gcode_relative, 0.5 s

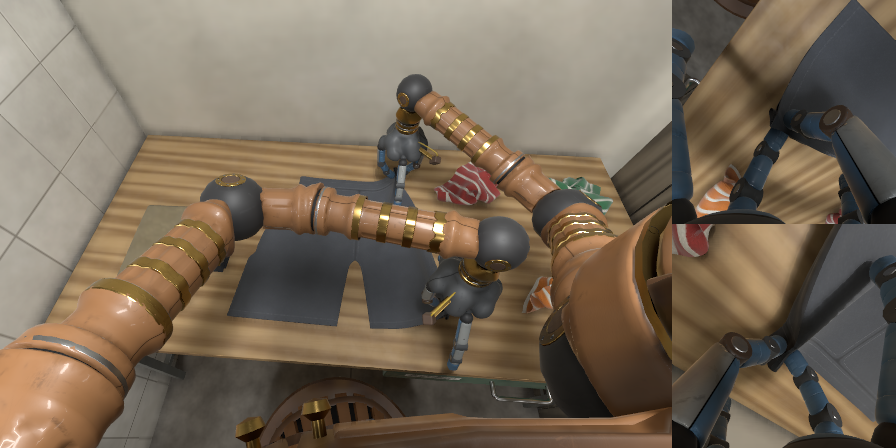R 709 -375 897, 0 0 -100, 33 94 0, 2, tips 0 -10 178, 115 0 177, 1 12 178, -116 0 177. L 273 -321 951, -1 -1 -100, 34 94 -1, 0, tips 0 13 178, 118 0 176, -1 -7 178, -120 0 175. Base. Head -15 57. Camera 104 -23 1663, 52 -14 -84, -26 -97 0

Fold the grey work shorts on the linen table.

T1 G91 G1 X11.9 Y30.6 Z24.7 A-3.7 B1.5 C0.0 S0.0
T2 G91 G1 X22.2 Y59.3 Z43.9 A-3.6 B1.1 C0.0 S0.0
T2 M100 (ring) 3.9 0.0 1.3
